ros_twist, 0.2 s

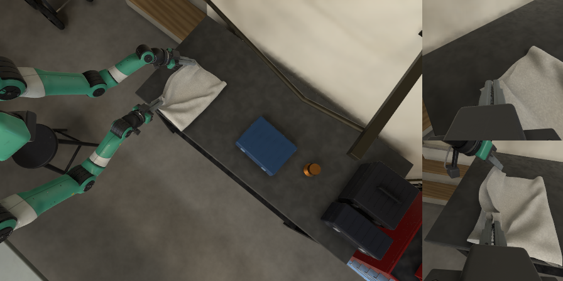R 370 250 69, 48 62 -61, 79 -61 0, 3. L 530 443 55, 76 14 -64, 18 -98 0, 3. Base. Camera 587 -144 1139, 0 19 -98, 100 -6 -1

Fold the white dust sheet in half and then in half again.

right_twist: {linear: {x: 0.072, y: -0.057, z: 0.166}, angular: {x: 0.26, y: -0.21, z: -0.04}}
right_gripper: {position: 0.000}
left_twist: {linear: {x: 0.084, y: -0.062, z: 0.208}, angular: {x: 0.06, y: -0.31, z: 0.07}}
left_gripper: {position: 0.000}
cmd_vel: {linear: {x: 0.000, y: 0.000}, angular: {z: 0.00}}
